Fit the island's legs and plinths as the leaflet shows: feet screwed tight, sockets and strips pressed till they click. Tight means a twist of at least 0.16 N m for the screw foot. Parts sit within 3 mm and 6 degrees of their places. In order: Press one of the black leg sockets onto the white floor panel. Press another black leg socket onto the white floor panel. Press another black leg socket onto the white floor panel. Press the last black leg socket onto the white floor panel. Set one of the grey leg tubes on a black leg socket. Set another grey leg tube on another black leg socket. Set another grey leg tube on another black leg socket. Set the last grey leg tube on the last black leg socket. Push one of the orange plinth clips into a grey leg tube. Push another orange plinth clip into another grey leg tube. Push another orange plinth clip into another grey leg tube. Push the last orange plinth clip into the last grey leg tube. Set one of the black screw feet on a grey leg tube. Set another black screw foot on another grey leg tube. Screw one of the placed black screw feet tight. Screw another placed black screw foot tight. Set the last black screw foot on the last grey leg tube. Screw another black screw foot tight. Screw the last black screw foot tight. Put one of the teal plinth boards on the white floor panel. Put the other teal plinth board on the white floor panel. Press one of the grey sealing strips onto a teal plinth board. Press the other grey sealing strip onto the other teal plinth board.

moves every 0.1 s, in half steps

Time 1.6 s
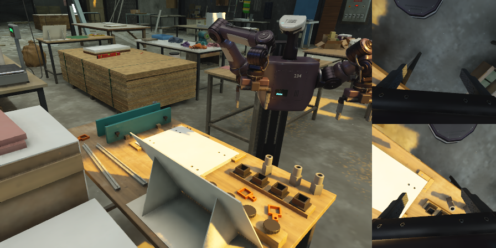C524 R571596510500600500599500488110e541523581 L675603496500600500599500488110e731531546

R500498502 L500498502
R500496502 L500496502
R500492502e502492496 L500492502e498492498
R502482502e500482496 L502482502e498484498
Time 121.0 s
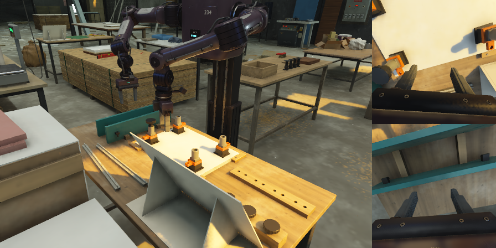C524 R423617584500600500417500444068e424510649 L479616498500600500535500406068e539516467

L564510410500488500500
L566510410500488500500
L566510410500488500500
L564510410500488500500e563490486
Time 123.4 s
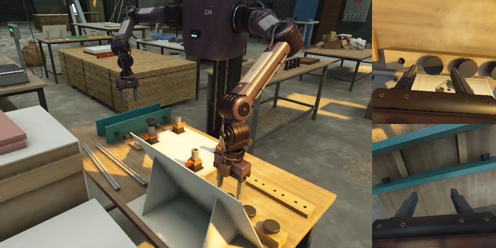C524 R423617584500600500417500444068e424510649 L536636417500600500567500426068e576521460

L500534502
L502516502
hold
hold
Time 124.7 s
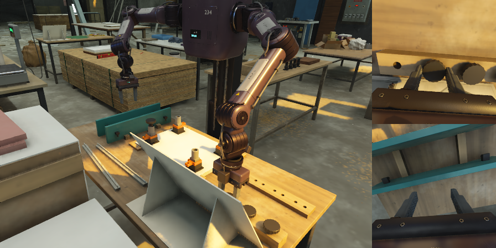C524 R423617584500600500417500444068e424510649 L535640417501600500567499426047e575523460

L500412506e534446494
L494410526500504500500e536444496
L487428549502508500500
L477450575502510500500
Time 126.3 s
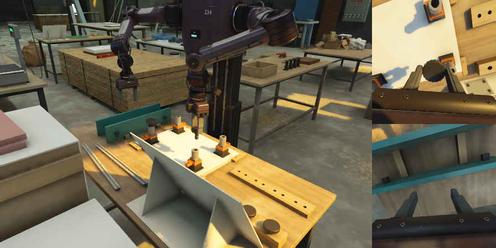C524 R423617584500600500417500444068e424510649 L511612489500600500533500406047e570511459

L467498606500516500500
L467498604500516500500e403516518
L467498604502516500500e400510525
L465498604500516502500
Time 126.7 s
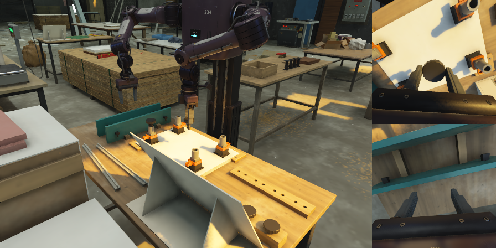C524 R423617584500600500417500444068e424510649 L503612513500600500521500402047e548514463

L467498604500516502500
L469496606502516500500e396496555
L469496604500518500500e395490567
L467498602500518500500e407502576
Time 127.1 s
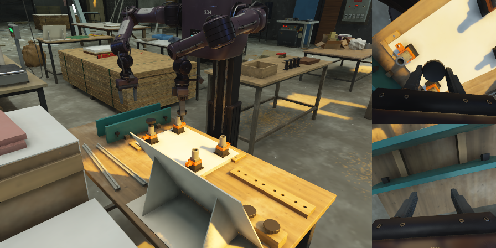C524 R423617584500600500417500444068e424510649 L495612536500600500508499400047e525515475

L469498602502516500500
L474498582500512502500
L482498559500508502500
L494498532
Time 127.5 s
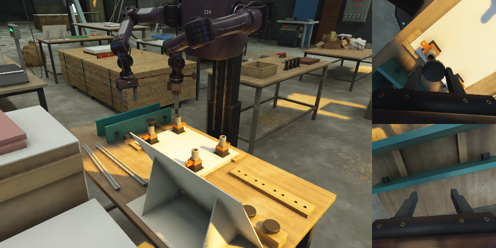C524 R422617585500600500417500444068e424510648 L489612554500600500499500400047e512518489

L501498508
hold
hold
hold
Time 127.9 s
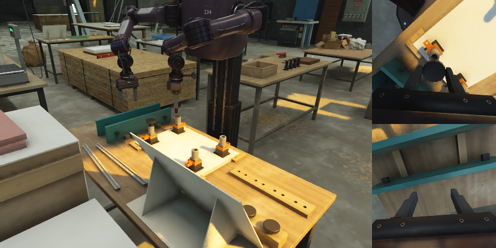C524 R423617584500600500417500444068e424510648 L489611555500600500499500400047e511518490

hold
L512510501
L520520499500500498500
L516526499
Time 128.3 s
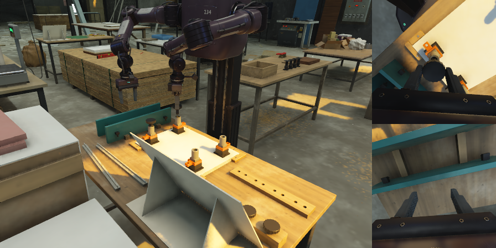C524 R423617585500600500417500444068e424510648 L490614555501600500499500400047e512520490

L508528501
L504530500
L502528500
L502516502
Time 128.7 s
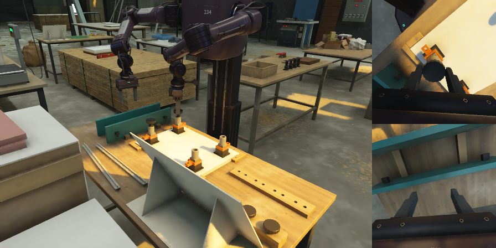C524 R423617584500600500417500444068e424510648 L491620555501600500499500400047e512523491

hold
hold
L504502500500500502521
hold
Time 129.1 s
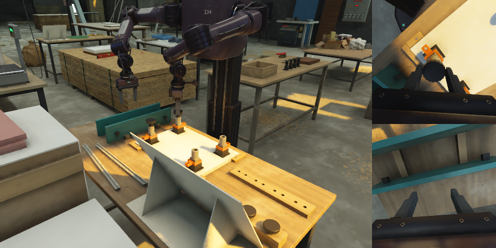C524 R423617584500600500417500444068e424510648 L491621555500600500499500400047e512524491

hold
hold
hold
hold
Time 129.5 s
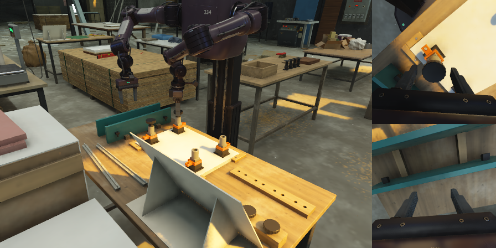C524 R423617584500600500417500444068e424510648 L491621555500600500499500400068e512524491

L502494500
L502468500
L505446492
L519462455500494500500e525468460
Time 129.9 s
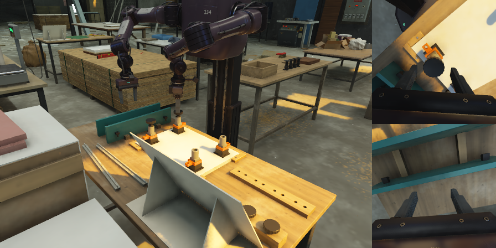C524 R423617584500600500417500444068e424510648 L491615555500600500499500400068e512521489

L536492416500488500500
L543506399500486500500
L543508395500486500500
L543508397500486500500
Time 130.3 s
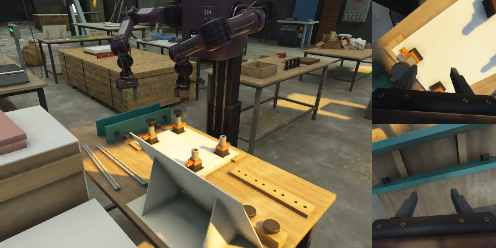C524 R423617584500600500417500444068e424510648 L499615534500600500509500400068e528517473

L541508400500486500500e594478440
L541508400500486500500e595476452
L541508400500486500500e597480462
L541510398500486500500e598484470
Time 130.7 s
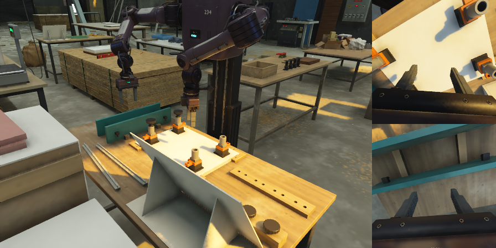C524 R423617585500600500417500444068e424510649 L507617512500600500519500402068e550512462

L541510397500484500500e596484478
L543510399500484500500e591486486
L541510400498486500500e583490491
L541508398498486500500e574490499
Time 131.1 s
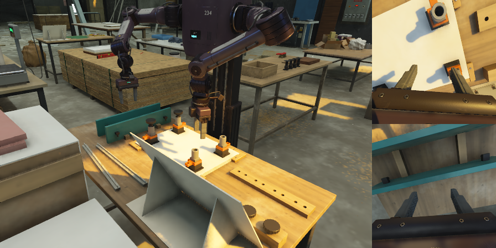C524 R423617584500600500417500444068e424510649 L516619489500600500530500405068e570509458

L541510398500486500500e576502503
L541510398500486500500e570510507
L543510399500486500500
L541510398498486500500
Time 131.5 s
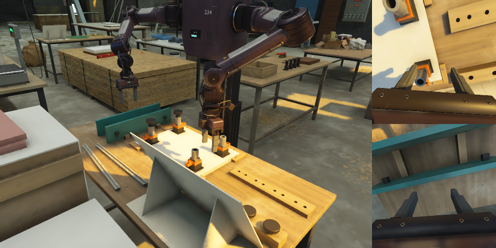C524 R423617584500600500417500444068e424510649 L525621466500600501541501409068e586510460

L541510398498486500500
L539510398500484500500
L539512400500484500500
L539512400498486500500
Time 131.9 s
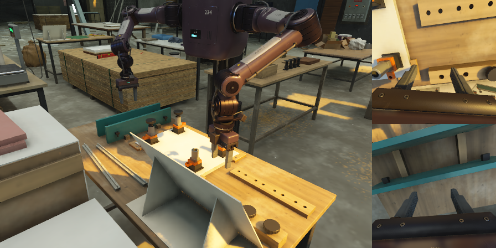C524 R423617584500600500417500444068e424510649 L533624443500600501551500414068e590511461

L541510400498486500500
L541510400498486500500
L541510400498486500500
L539510400500486500500
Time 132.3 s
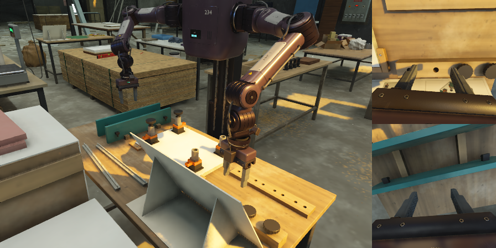C524 R423617584500600500417500444068e424510649 L542627421501600500560500420068e587513460

L537510402500486502500
L531508422498488500500
L524504445498492500500
L514500473498496500500
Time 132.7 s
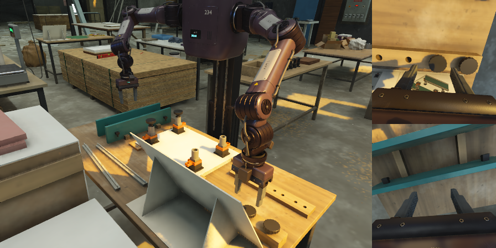C524 R423617584500600500417500444068e424510649 L548629403500600501566501425068e578519460

L507498492
hold
hold
hold
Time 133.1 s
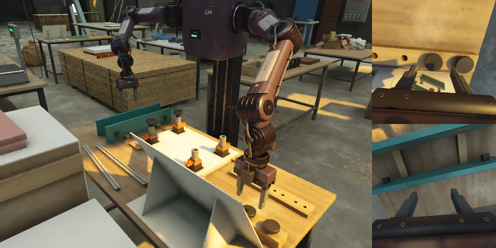C524 R423617584500600500417500444068e424510649 L549629402500600500567500426068e577519460

hold
L500530504
L500560504
L502556504
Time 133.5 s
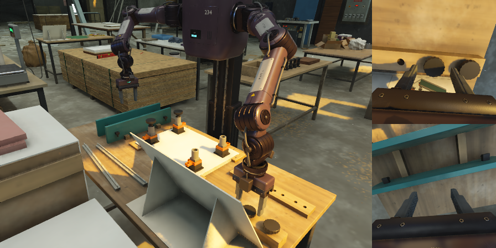C524 R423617584500600500417500444068e424510649 L549638402500600500567500426068e573524460

L502534502
L502516502
hold
hold
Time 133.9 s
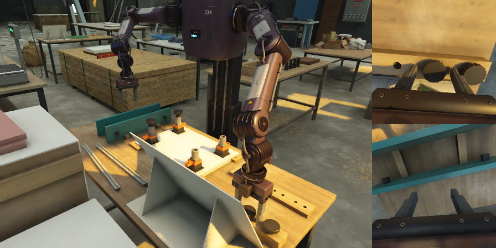C524 R423617584500600500417500444068e424510649 L549641402500600500567500426068e570528462

hold
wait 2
R502500502500500500494 L502498502500500500460
L502498502500500500460
L502498504500500500460
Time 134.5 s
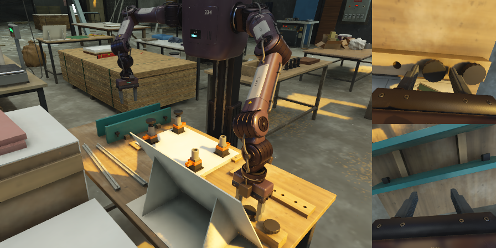C524 R423617584500600500417500444062e424510649 L549641402500600500567500426055e570529462

R500498500500500500505 L502498504500500500460
L502496502500500500460
L502498502500500500490
R511498489500494500500 L502472502500500500490
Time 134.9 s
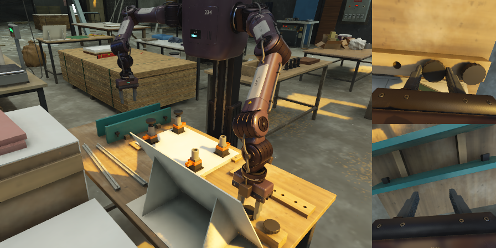C524 R423617584500600500417500444062e424510649 L549641402500600500567500426047e570529462

R526494464500482500500 L502428504500500500490
R540490447500476500500 L501408516500498500500e557426490
R544490441500474500500 L499422540e562432498
R542492441500474500500 L497448568500496500500
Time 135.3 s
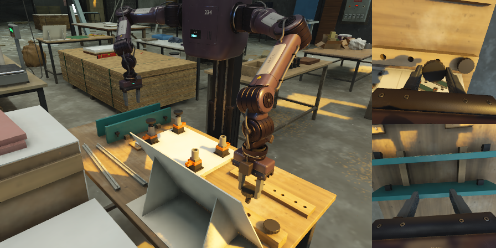C524 R431615572500600500429500430062e418511638 L548624407500600499568499427047e583515460

R540492441500476500500 L494470592500494500500
R540490443500476500500e474494416 L491482606502492500500
R540490443500474500500e480496414 L489484609502492500500
R538492440500474500500e486502415 L489484609502494500500
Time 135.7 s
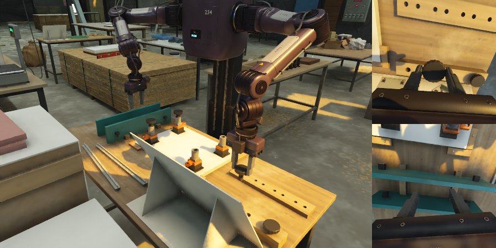C524 R440614558500600500444500417062e412510620 L546619430500600499572499431047e598510463

R540494443500476500500e492504415 L491486610502494500500
R540492443498476500500e500500416 L491486610500492500500
R540490441498474500500 L491484610500492502500
R540490441500474500500 L491486610502492500500
